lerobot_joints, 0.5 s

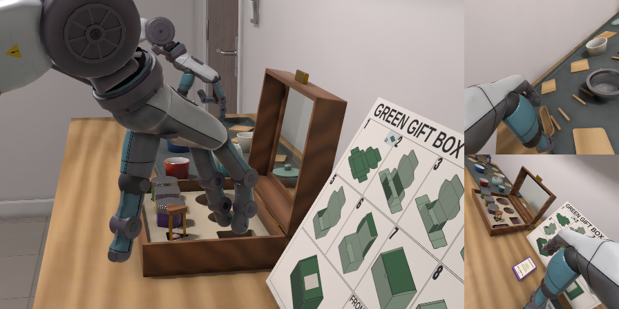R joints 95 88 -49 99 105 -70 -22, 647 -565 165, 0 0 -100, 85 53 0, 119, tips 21 -14 152, 30 130 154, 6 130 155. L joints 125 71 -95 71 100 -50 -13, 834 640 46, 2 0 -100, -98 19 -2, 59, tips 21 -4 153, 22 -112 155, 8 -54 93. Torso joints 355. Base. Camera 582 -1235 423, 17 95 -26, 98 -17 1
{"right_j1.pos": 95.0, "right_j2.pos": 88.3, "right_j3.pos": -48.5, "right_j4.pos": 99.3, "right_j5.pos": 104.8, "right_j6.pos": -69.5, "right_j7.pos": -21.9, "right_grip.pos": 100, "right_thumb_x.pos": 21.3, "right_thumb_y.pos": -13.5, "right_thumb_z.pos": 151.9, "right_index_x.pos": 29.9, "right_index_y.pos": 129.6, "right_index_z.pos": 153.6, "right_middle_x.pos": 5.8, "right_middle_y.pos": 130.3, "right_middle_z.pos": 154.5, "left_j1.pos": 125.3, "left_j2.pos": 70.7, "left_j3.pos": -95.5, "left_j4.pos": 71.4, "left_j5.pos": 100.0, "left_j6.pos": -50.0, "left_j7.pos": -13.4, "left_grip.pos": 50, "left_thumb_x.pos": 21.0, "left_thumb_y.pos": -4.0, "left_thumb_z.pos": 153.5, "left_index_x.pos": 21.7, "left_index_y.pos": -112.3, "left_index_z.pos": 154.8, "left_middle_x.pos": 8.4, "left_middle_y.pos": -54.4, "left_middle_z.pos": 92.9, "t1.pos": 355.0, "forward.pos": 0.0, "left.pos": 0.0, "turn_left.pos": 0.0}

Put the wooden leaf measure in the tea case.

{"right_j1.pos": 95.0, "right_j2.pos": 88.3, "right_j3.pos": -48.5, "right_j4.pos": 99.3, "right_j5.pos": 104.8, "right_j6.pos": -69.5, "right_j7.pos": -21.9, "right_grip.pos": 100, "right_thumb_x.pos": 21.3, "right_thumb_y.pos": -13.4, "right_thumb_z.pos": 152.0, "right_index_x.pos": 30.0, "right_index_y.pos": 129.5, "right_index_z.pos": 153.6, "right_middle_x.pos": 5.7, "right_middle_y.pos": 130.2, "right_middle_z.pos": 154.5, "left_j1.pos": 124.2, "left_j2.pos": 70.9, "left_j3.pos": -95.4, "left_j4.pos": 71.8, "left_j5.pos": 99.8, "left_j6.pos": -49.0, "left_j7.pos": -13.3, "left_grip.pos": 49, "left_thumb_x.pos": 20.9, "left_thumb_y.pos": -4.1, "left_thumb_z.pos": 153.5, "left_index_x.pos": 21.8, "left_index_y.pos": -111.7, "left_index_z.pos": 154.8, "left_middle_x.pos": 7.6, "left_middle_y.pos": -54.4, "left_middle_z.pos": 93.0, "t1.pos": 355.0, "forward.pos": 0.0, "left.pos": 0.0, "turn_left.pos": 0.0}
